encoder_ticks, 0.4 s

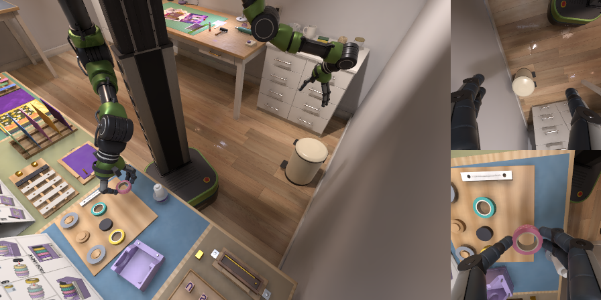R joints 10 -17 102 -38 -68 -109, 368 -332 104, 0 -1 -100, -33 95 -1, 42, tips 0 -29 145, 12 29 146, -12 31 147. L joints 41 33 51 -27 -113 -45, 442 594 168, 0 0 -100, -100 0 0, 126, tips 0 75 145, 12 -74 147, -12 -74 147. Torso joints 843. Base. Camera 882 -278 761, -51 40 -76, 59 81 3
2157,1858,3204,1618,1276,805,42,0,-29,145,12,29,146,-12,31,147,2512,2420,2625,1739,758,1537,126,0,75,145,12,-74,147,-12,-74,147,843,0,0,2048

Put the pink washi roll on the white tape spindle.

2039,1906,3209,1608,1148,882,27,0,-15,142,12,19,144,-12,18,144,2512,2420,2625,1739,758,1537,126,0,75,145,12,-74,147,-12,-74,147,843,0,0,2048
